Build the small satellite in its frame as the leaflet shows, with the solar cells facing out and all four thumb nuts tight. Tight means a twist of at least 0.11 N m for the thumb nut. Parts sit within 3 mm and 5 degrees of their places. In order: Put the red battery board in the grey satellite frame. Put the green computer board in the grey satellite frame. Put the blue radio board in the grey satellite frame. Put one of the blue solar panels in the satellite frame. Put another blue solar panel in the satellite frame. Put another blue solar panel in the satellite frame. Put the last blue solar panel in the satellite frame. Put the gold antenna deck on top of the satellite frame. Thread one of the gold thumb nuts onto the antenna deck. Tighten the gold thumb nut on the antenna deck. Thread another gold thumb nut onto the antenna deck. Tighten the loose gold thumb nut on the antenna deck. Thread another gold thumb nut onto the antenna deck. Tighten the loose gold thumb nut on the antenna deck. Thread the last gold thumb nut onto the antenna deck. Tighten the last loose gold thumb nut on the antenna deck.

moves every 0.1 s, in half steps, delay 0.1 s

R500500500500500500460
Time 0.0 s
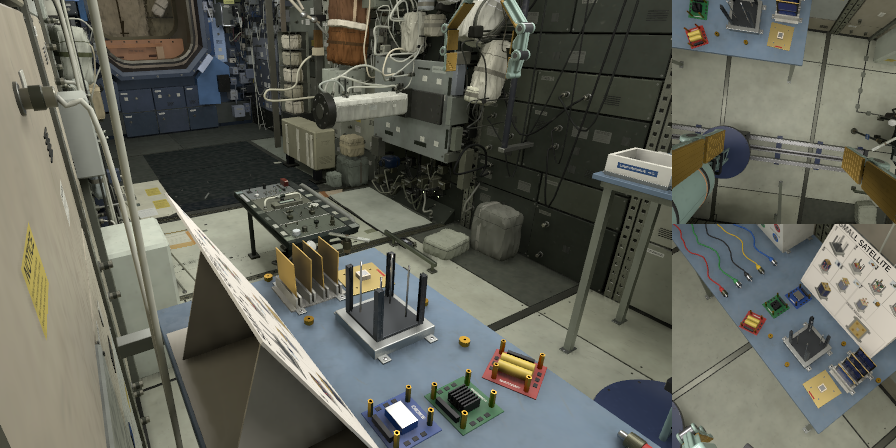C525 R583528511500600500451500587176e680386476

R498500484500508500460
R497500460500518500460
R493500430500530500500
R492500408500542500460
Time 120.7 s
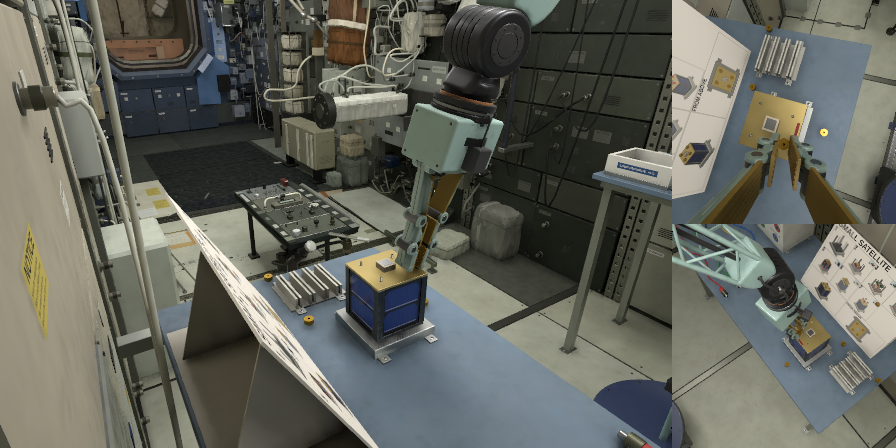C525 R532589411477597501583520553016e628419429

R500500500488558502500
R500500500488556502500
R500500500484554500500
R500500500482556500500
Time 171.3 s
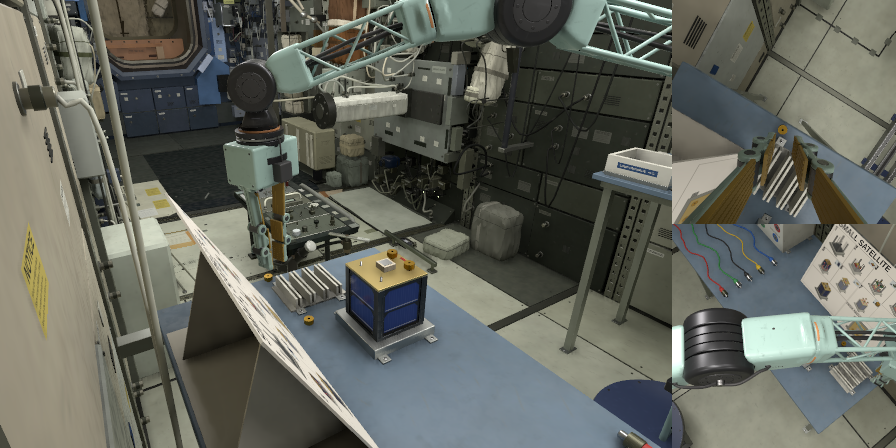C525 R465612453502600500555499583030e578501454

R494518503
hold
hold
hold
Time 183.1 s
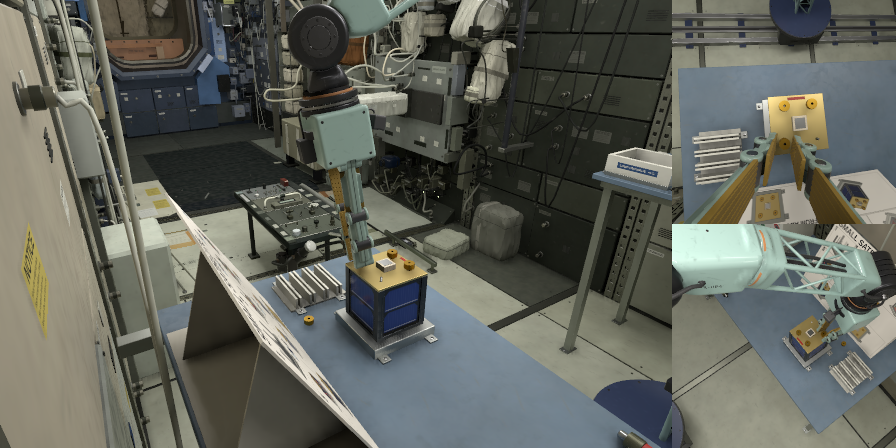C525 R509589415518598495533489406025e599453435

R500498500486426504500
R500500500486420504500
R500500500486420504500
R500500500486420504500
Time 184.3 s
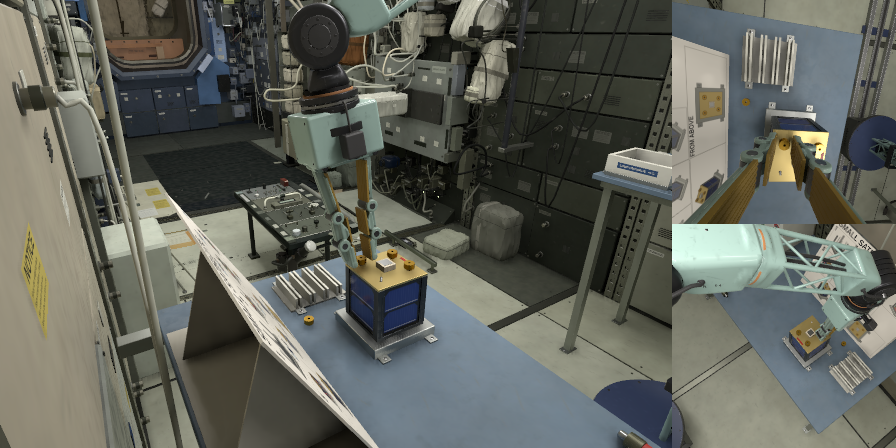C525 R510588415518598495575490565025e599453435

R500500500486420504500
R500502500486422504500
R502500500486422504500
R500498500484420504500
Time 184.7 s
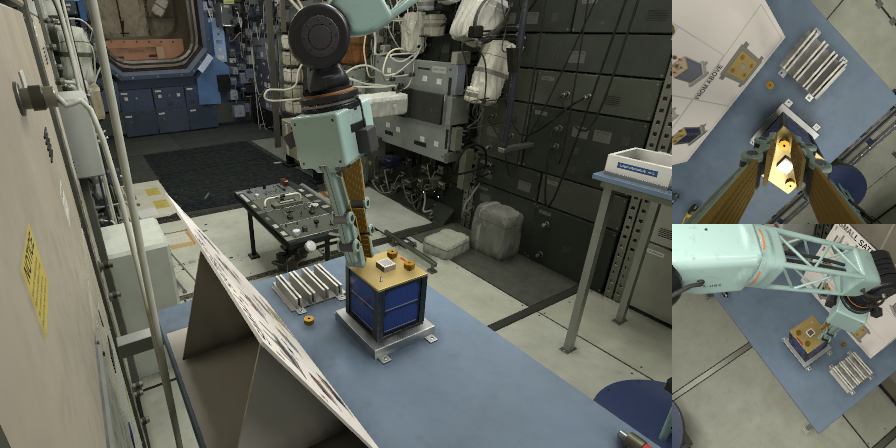C525 R510588415518598495524500597025e599453435

R500500500484420504500
R500500502486420504500
R500500500486420504500
R500500498486422504500
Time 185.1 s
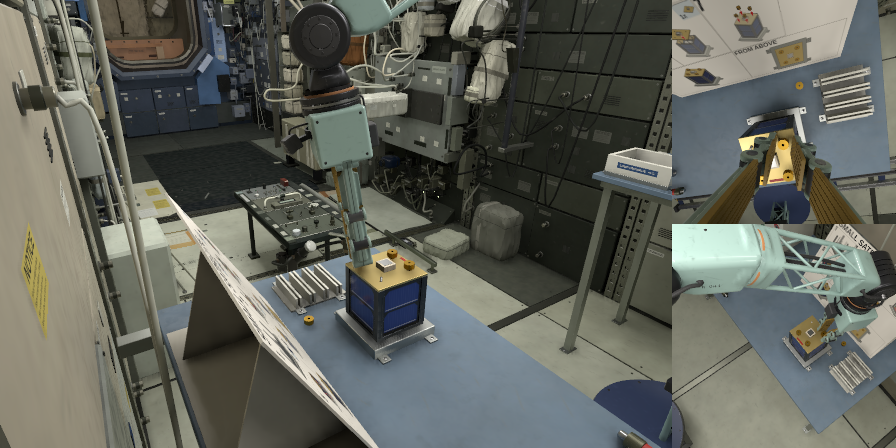C525 R510588415518598495471510595025e599453435

R500500500486420504500
R500500500486420504500
R500500500484420504500
R500500500484420502500
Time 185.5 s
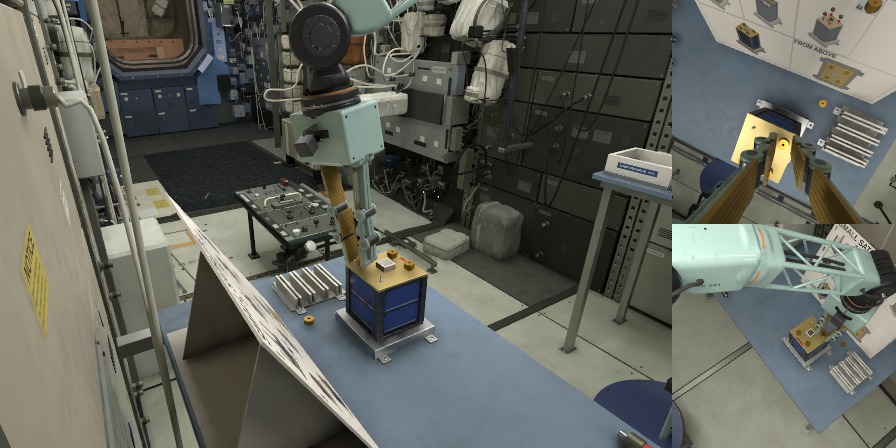C525 R510588415518598495421517559025e599453435

R500500500486422504500
R500500500486422504500
R500500500486420504500
R498500500484420504500
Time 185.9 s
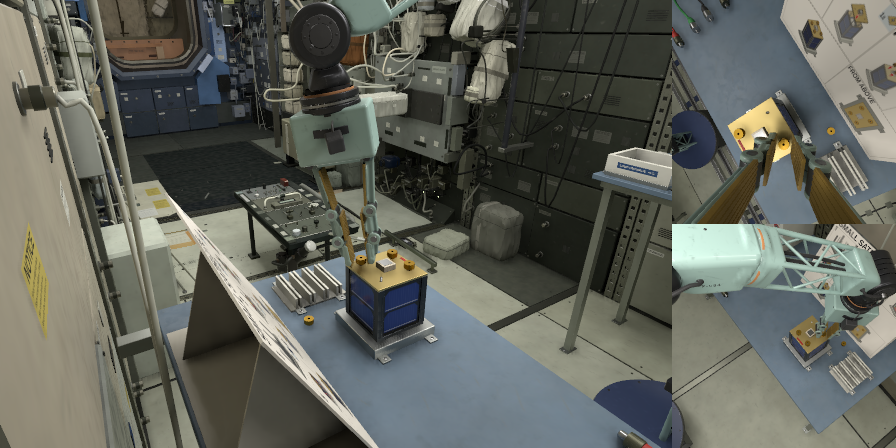C525 R509588415518598496402518493025e599453435

R500500500484420504500
R500500502486422504500
R500502500486422504500
R502500500486420504500
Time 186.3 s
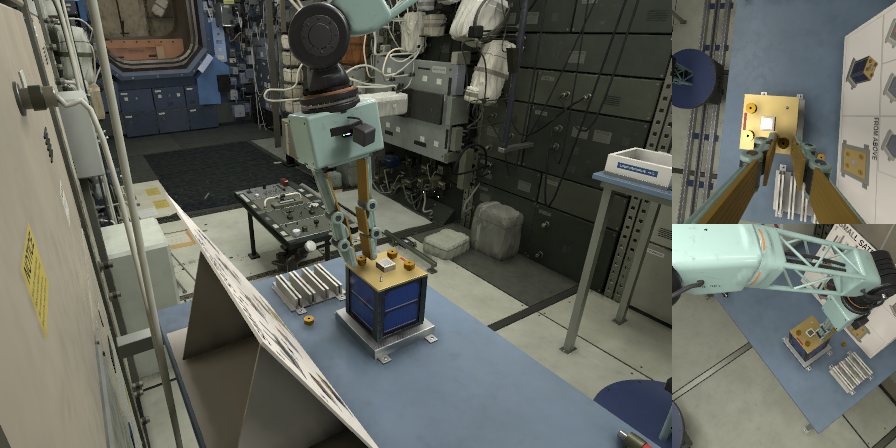C525 R510588415518598495423511437025e599453435

R502500500484420504500
R500502500488434504500
R498502500494464501500
hold
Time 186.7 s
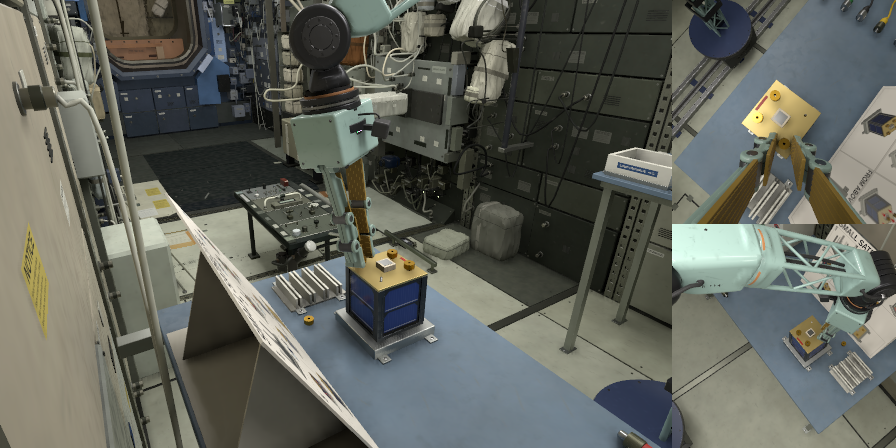C525 R510589415518598496453505412025e599453435

R500500500
R502500500500502500488
R500500500
hold
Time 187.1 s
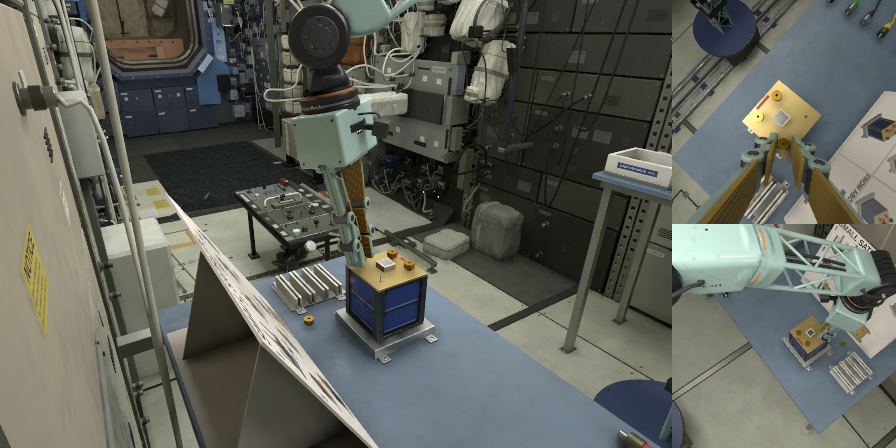C525 R510588415518598495453504412016e599453435

hold
R500500500502512500500
R500500500508544499496
R500500500514570496500
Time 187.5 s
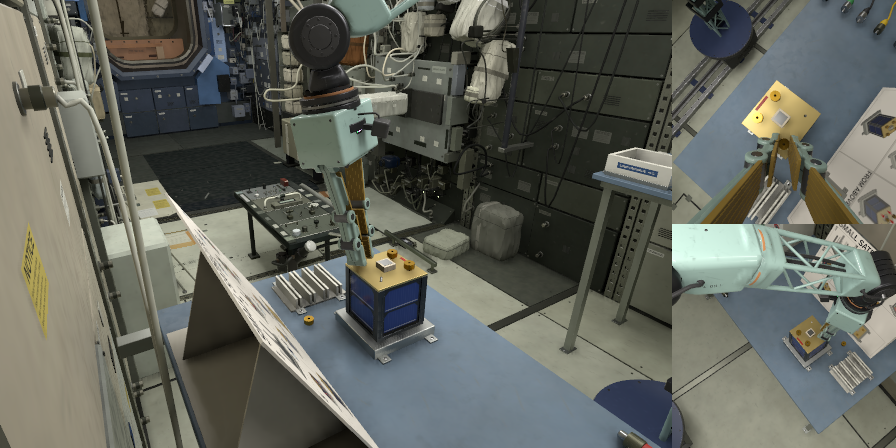C525 R510589415518598495441507420016e599452435

R498500500516580496500
R498500500516580496500
R500500500514580496500
R500500500514580496500
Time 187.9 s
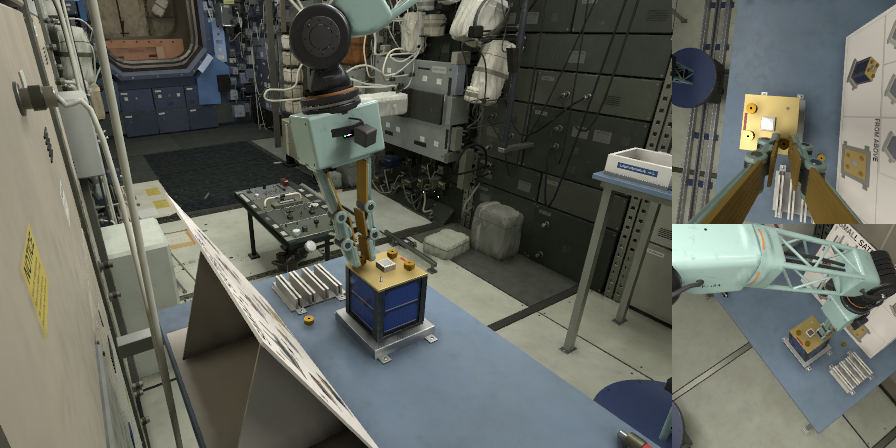C525 R510589415517598495404516478016e599452435

R498500500516580496500
R498500500515578494500
R498500500516578496500
R498500500514580496500
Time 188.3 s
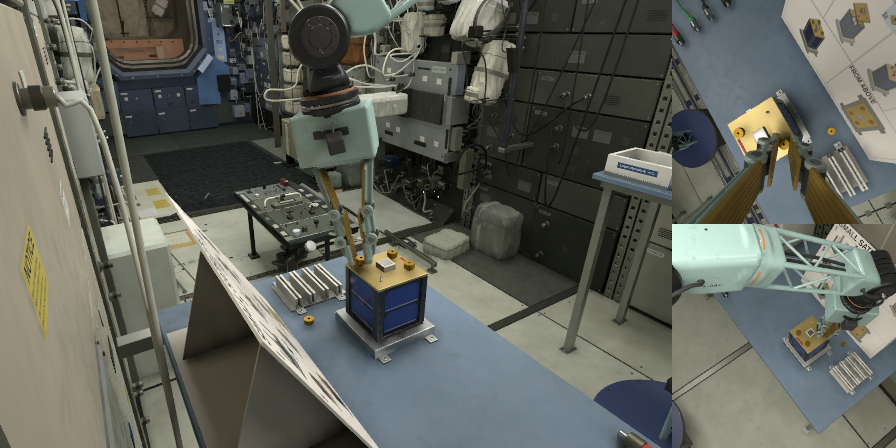C525 R510588415518598496407519531016e599453434

R498500498514580498500
R498500500514580496500
R498500500516580496500
R498500500516580496500
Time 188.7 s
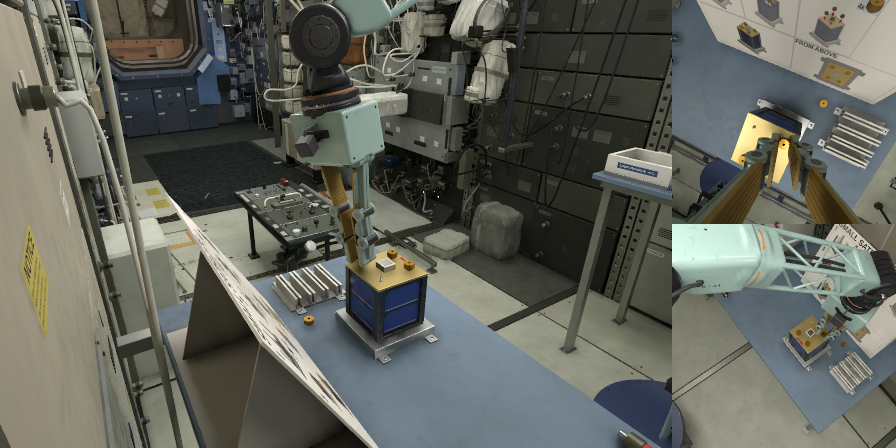C525 R510588415519598496449513585016e599453435

R498502500514580498500
R498502500514580498500
R498500500514580496500
R498500500516578496500
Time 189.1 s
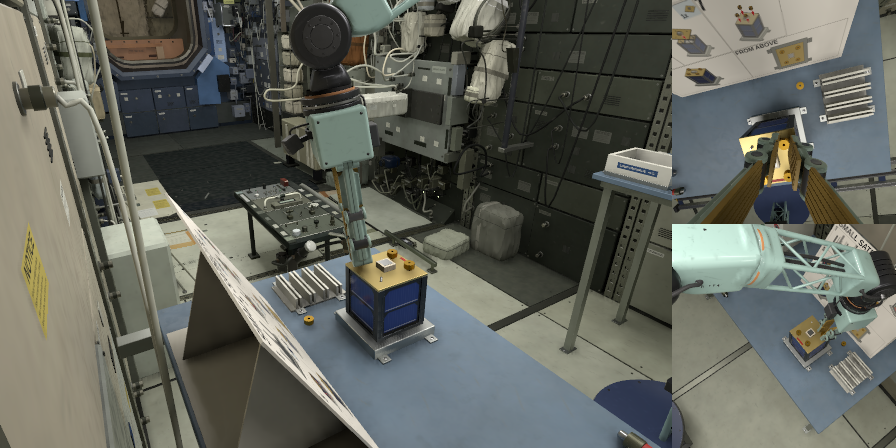C525 R510588415518598495508503600016e599453435

R498500500516578496500
R500502500514580498500
R500502500514580498500
R500500500514580496500
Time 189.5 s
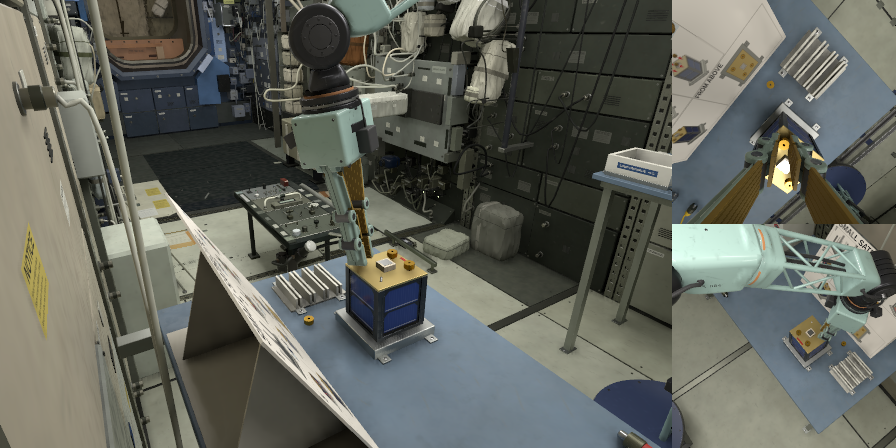C525 R510588415517598495558494581016e600452435

R498500500515580494500
R498500500515580494500
R500500500516580496500
R500502500514578498500
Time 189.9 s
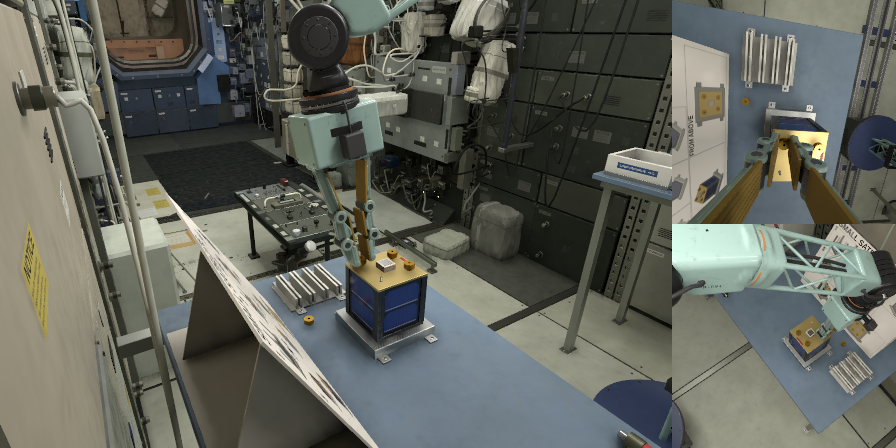C525 R510588415518598495594484532016e599453435

R500502500514578498500
R498502500516580496500
R498502500515580494500
R498502500514580496500
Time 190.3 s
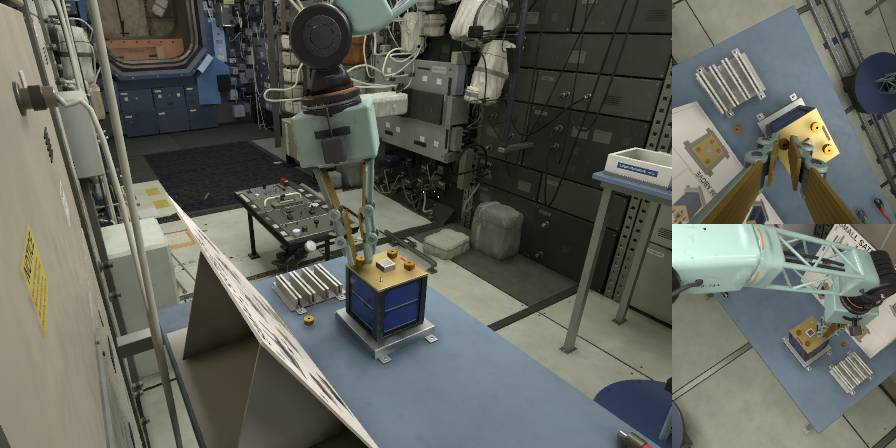C525 R510588415519598496591481463016e599453434

R498502500514580498500
R498502500514580496500
R498502500516578496500
R498502500516580496500
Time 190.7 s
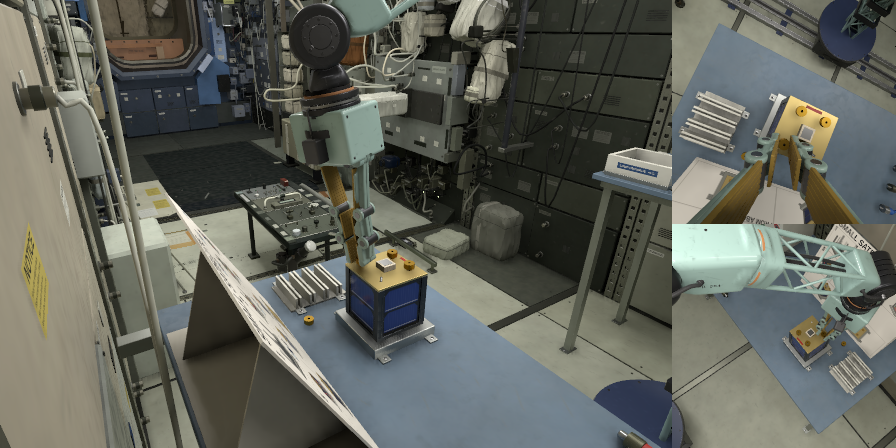C525 R510588415519598495559485420016e599453435

R498502500514572498500
R498502500506542499500
hold
hold
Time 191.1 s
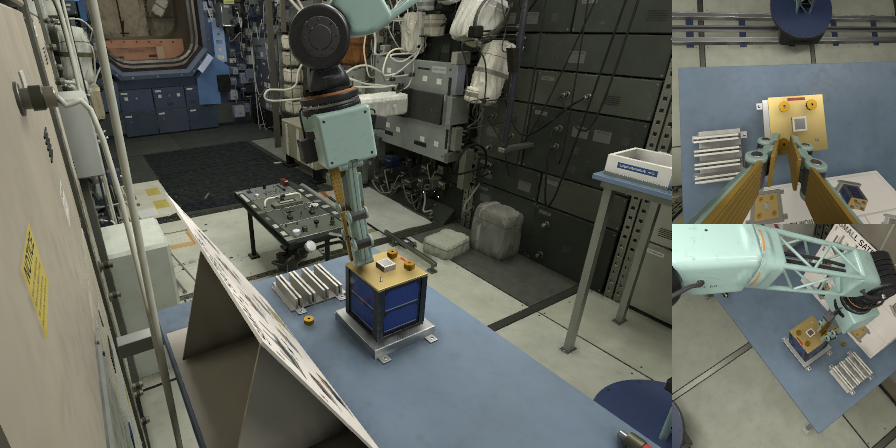C525 R510589415518598495528490404016e599453435

R498500500502500500510
R498500500500500500509
hold
hold
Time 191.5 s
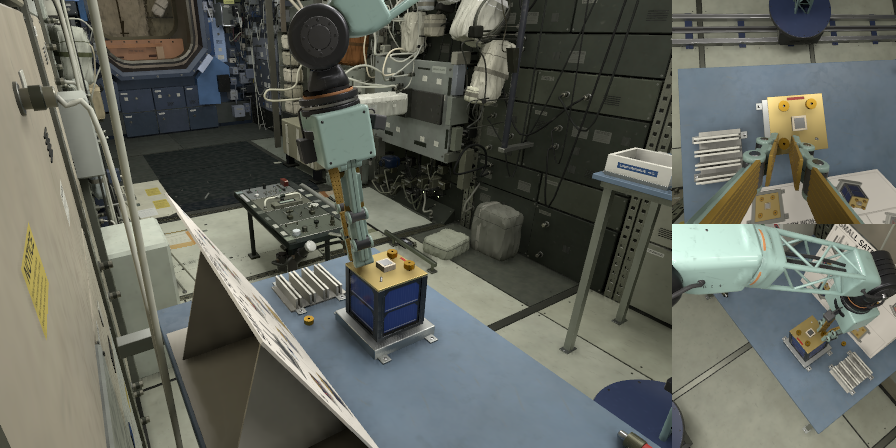C525 R510588415518598495527490404025e599453435

R500502500500498500500
R500500500496478502500
R500498500490446503500
R502498500486424504500
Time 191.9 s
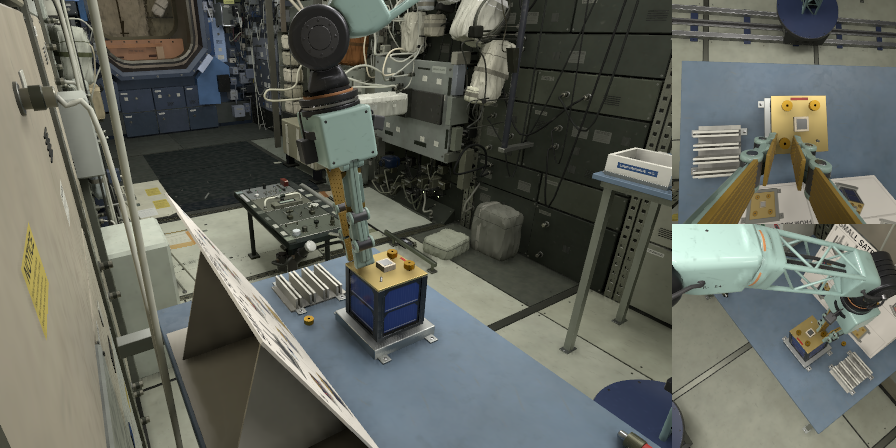C525 R510588415518598495546487412025e599453435

R500500500486420504500
R500500500486420504500
R500498500486420504500
R500500500486420504500
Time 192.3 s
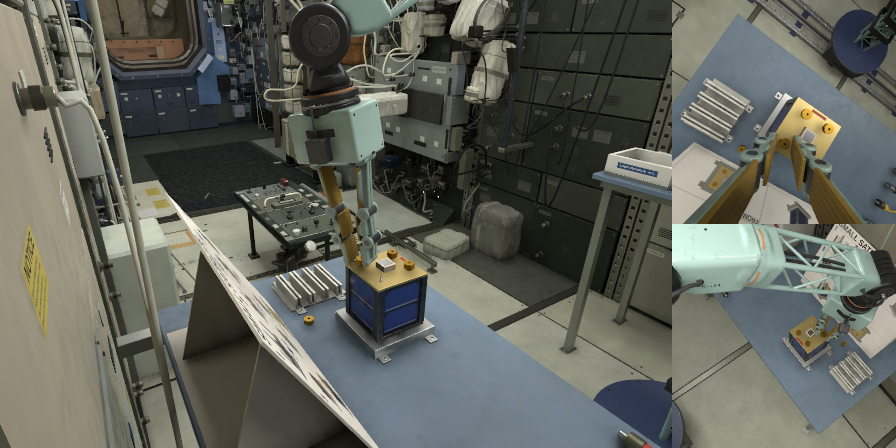C525 R510588415518598496591482464025e599453435

R500500500484420504500
R500500500484420502500
R500500500486420502500
R500502500486422504500
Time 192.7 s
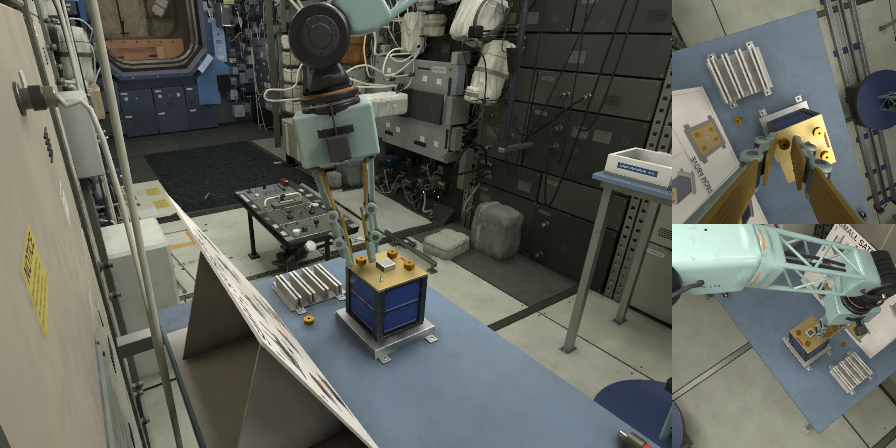C525 R510588415518598495597483518025e599453435

R500500500484422504500
R500500502484420504500
R500500500486420504500
R500500500486422504500
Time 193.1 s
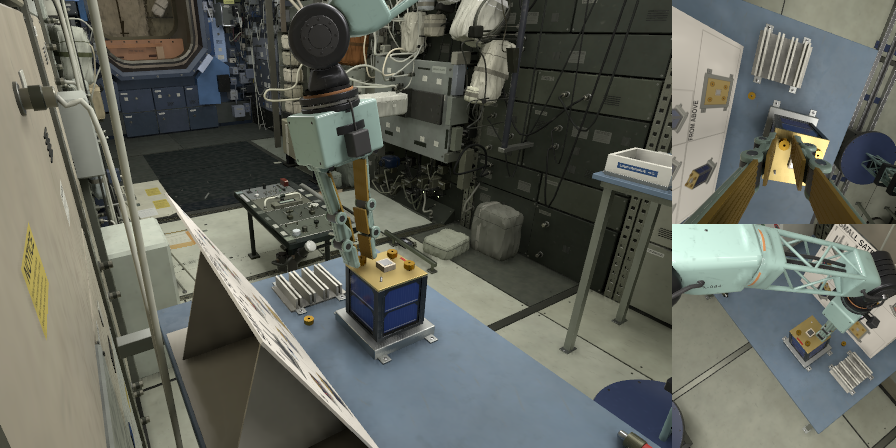C525 R510588415518598495563492577025e599453435

R500500500486420504500
R500500500486420504500
R500500498484420504500
R500500500484420504500
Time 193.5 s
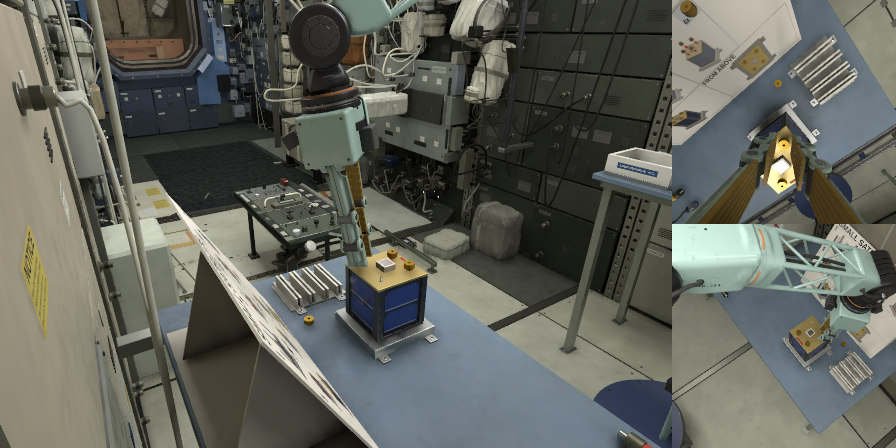C525 R510588415518598495515502599025e599453435

R500500502486422504500
R500500500486422504500
R500500500486420504500
R500500500486420504500
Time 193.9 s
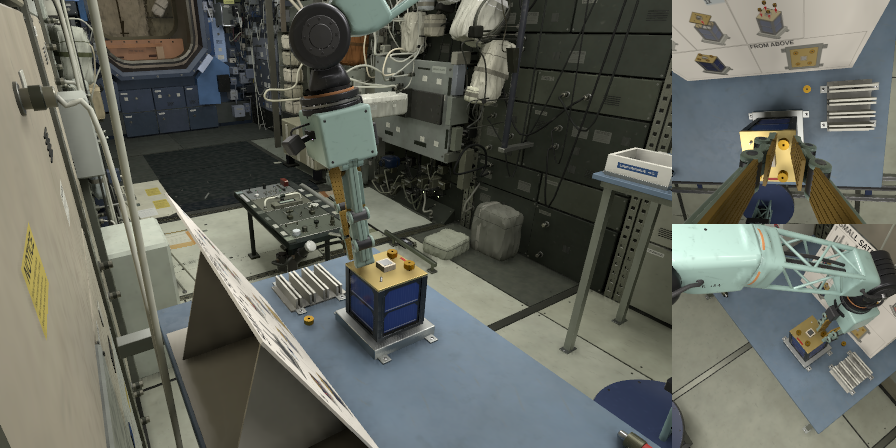C525 R510588415518598495455512589025e599453435

R500500500486420504500
R500500500484420504500
R500500500484420502500
R500500500486422504500
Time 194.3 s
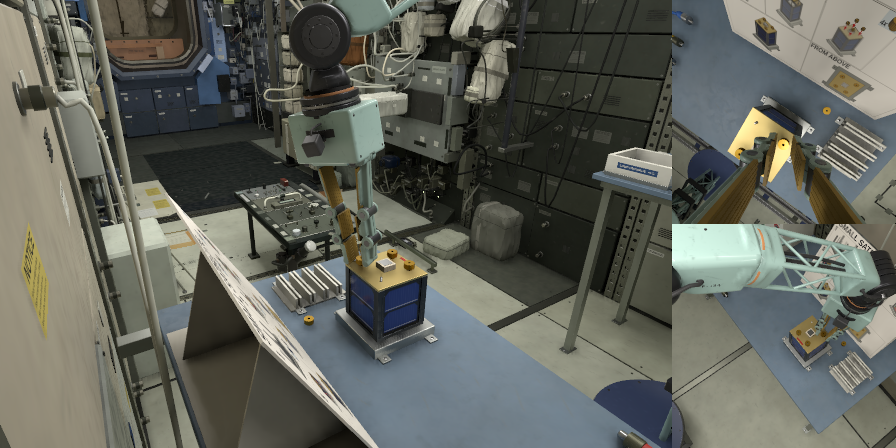C525 R510588415518598495412518545025e599453435

R500502500486422504500
R500500500486420504500
R498500500486420504500
R500500500484420504500
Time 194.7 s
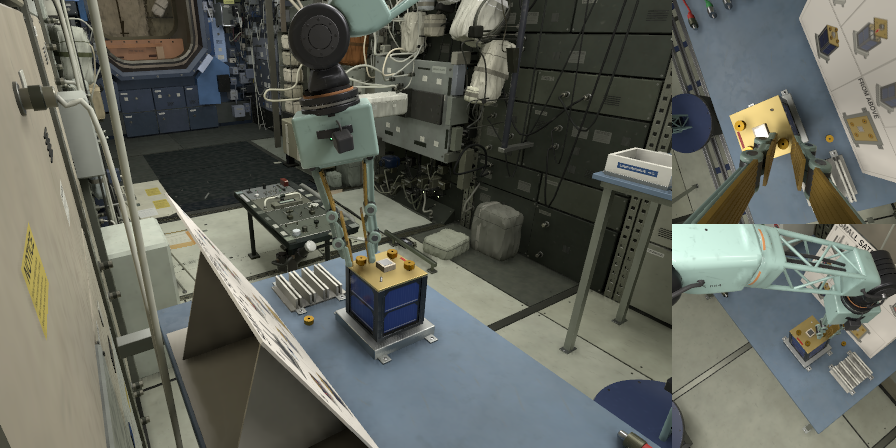C525 R509588415518598496403517484025e599453435

R502500500484420504500
R500500500486422504500
R500500500486420504500
R500500500486420504500
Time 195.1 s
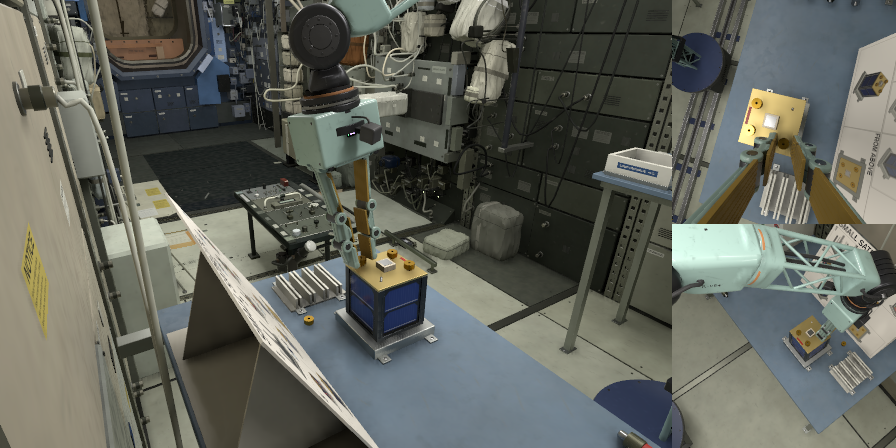C525 R510588415518598496435508424025e599453435

R500502500488436502500
R500500500494468501500
hold
hold
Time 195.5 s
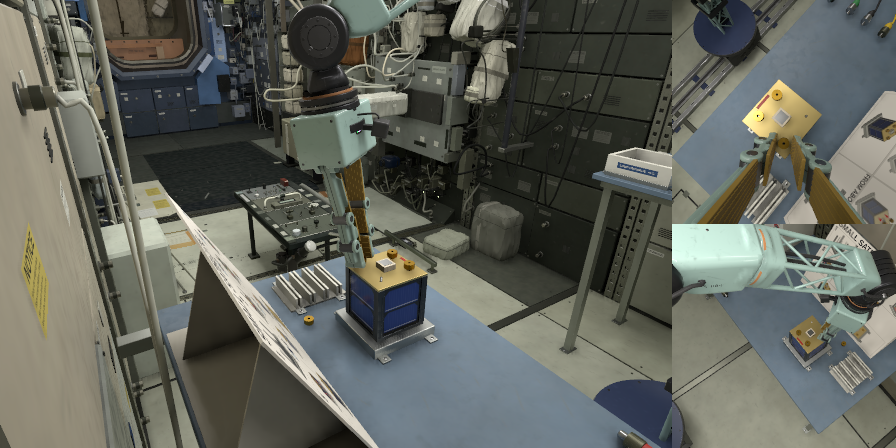C525 R510588415518598496454505411025e599453435

R500502500500502500488
hold
R500500500
hold
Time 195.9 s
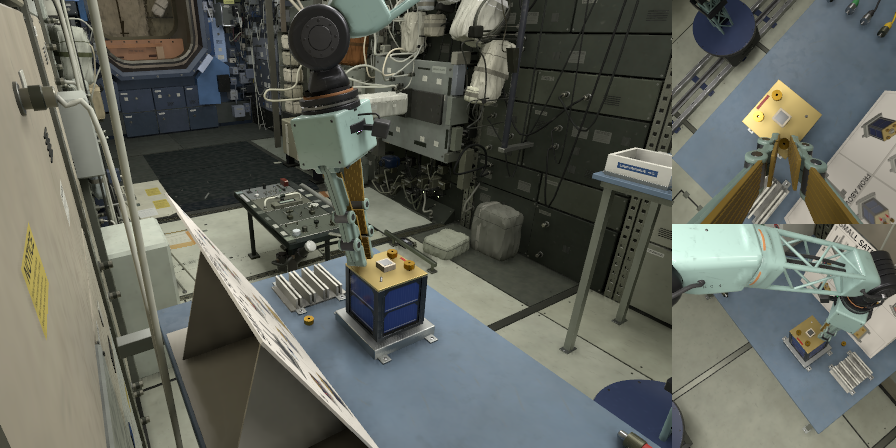C525 R510589415518598495453504412016e599453435

R500500500502516500500
R500500500508548499496
R500498500514572496500
R500498500515578494500
